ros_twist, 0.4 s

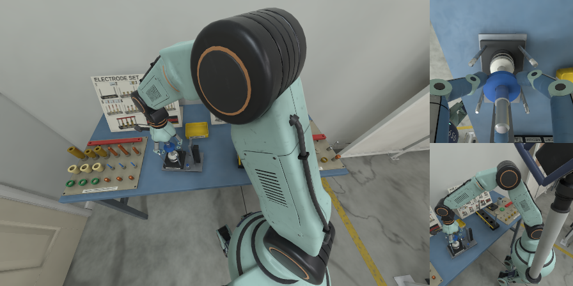R 442 219 1000, 0 2 -100, 56 -83 -2, 42, tips 0 -29 146, 25 15 146, -24 14 147. Base. Head -24 54. Camera 39 180 1520, 53 -24 -81, -41 -91 0

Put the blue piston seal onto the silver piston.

twist: {linear: {x: 0.000, y: 0.000, z: -0.039}, angular: {x: 0.00, y: 0.00, z: 0.00}}
gripper: {position: 0.027}
thumb: {thumb_x: 0.000, thumb_y: 0.000, thumb_z: 0.000}
index: {index_x: 0.000, index_y: 0.000, index_z: 0.000}
middle: {middle_x: 0.000, middle_y: 0.000, middle_z: 0.000}
cmd_vel: {linear: {x: 0.000, y: 0.000}, angular: {z: 0.000}}
head: {pan: 0.00, tilt: 0.00}
